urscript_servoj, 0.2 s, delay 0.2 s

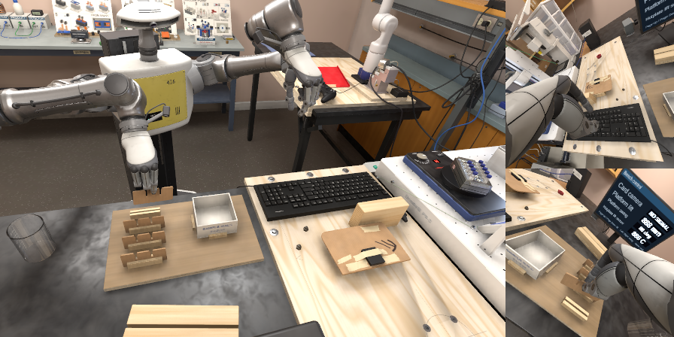R joints 90 76 -62 120 -109 92 -100, 557 -242 125, 8 -2 -100, 95 -30 8, 0, tips 18 44 134, 18 59 135, 7 47 74, -11 44 65. L joints 99 51 -51 97 76 -102 64, 674 131 309, 0 0 -100, -100 0 0, 9, tips 16 -32 134, 17 -69 135, 7 -47 81, -11 -43 72. Torso joints 623. Base. Camera 1118 -436 657, -56 55 -62, 64 76 9
servoj([1.5698, 1.3338, -1.0798, 2.0894, -1.9058, 1.6055, -1.7517]) # right
rq_move(255) # right
set_thumb([0.018, 0.044, 0.134]) # right
set_index([0.018, 0.059, 0.135]) # right
set_middle([0.007, 0.047, 0.074]) # right
set_ring([-0.011, 0.044, 0.065]) # right
servoj([1.7323, 0.8936, -0.8887, 1.6972, 1.3266, -1.7829, 1.1087]) # left
rq_move(233) # left
set_thumb([0.016, -0.032, 0.134]) # left
set_index([0.017, -0.069, 0.135]) # left
set_middle([0.007, -0.047, 0.081]) # left
set_ring([-0.011, -0.043, 0.072]) # left
set_torso([0.623])
set_base([0.000, 0.000, 0.0000])

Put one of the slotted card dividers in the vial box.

servoj([1.5898, 1.1236, -1.1030, 1.8690, -1.9667, 1.5340, -1.8850]) # right
set_thumb([0.018, 0.055, 0.130]) # right
set_index([0.019, 0.049, 0.131]) # right
set_middle([0.007, 0.048, 0.069]) # right
set_ring([-0.011, 0.045, 0.061]) # right
servoj([1.7324, 0.8943, -0.8880, 1.6989, 1.3274, -1.7836, 1.1098]) # left
rq_move(234) # left
set_thumb([0.015, -0.033, 0.134]) # left
set_index([0.016, -0.069, 0.135]) # left
set_middle([0.006, -0.047, 0.080]) # left
set_ring([-0.011, -0.043, 0.071]) # left
set_base([0.000, 0.000, -0.0003])
